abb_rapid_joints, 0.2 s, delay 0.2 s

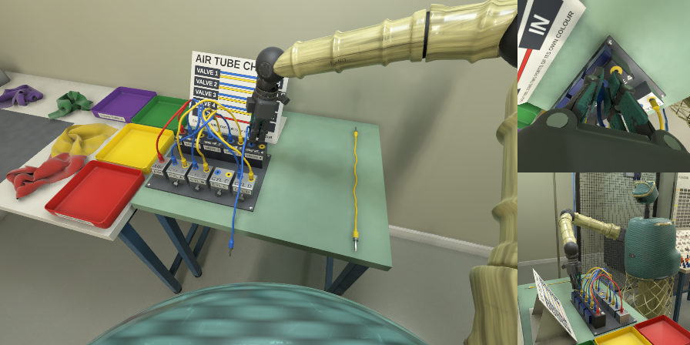R joints 113 26 61 100 115 61 142, 732 18 936, -3 18 -98, -98 -19 0, 12. Torso joints 602. Camera 128 1 1447, 65 1 -76, 2 -100 0
MoveAbsJ [113.4,25.8,60.6,100.2,115.5,60.6,141.6], vmax, fine, tool0;
g_MoveTo 12.4;
Set_torso [601.6];

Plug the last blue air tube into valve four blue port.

MoveAbsJ [113.3,25.7,60.3,100.2,115.2,60.4,141.8], vmax, fine, tool0;
g_MoveTo 0.0;
